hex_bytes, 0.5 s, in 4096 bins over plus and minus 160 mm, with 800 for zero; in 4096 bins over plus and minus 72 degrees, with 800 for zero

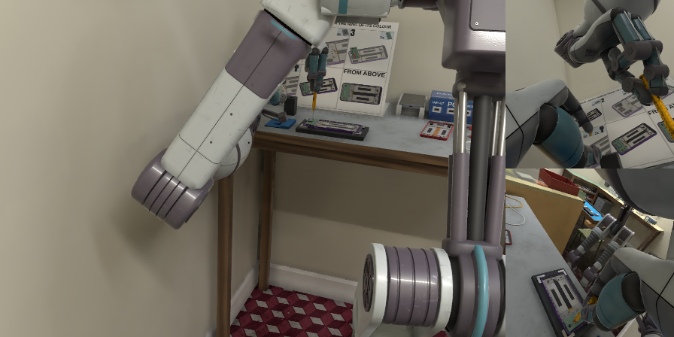R 180 316 1440, 9 99 -5, 27 -7 -96, 0, tips 23 49 153, 25 67 154, 9 56 79. L 96 349 1527, 44 36 82, 4 91 -42, 12, tips 22 -35 154, 23 -82 155, 9 -54 92. Base. Camera 1254, 1 37 93, 100 -3 0

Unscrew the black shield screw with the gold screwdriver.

80080D7FB825819628FFF800800800800800800800800800800800800800800800E46800800800800800800800800800800800800
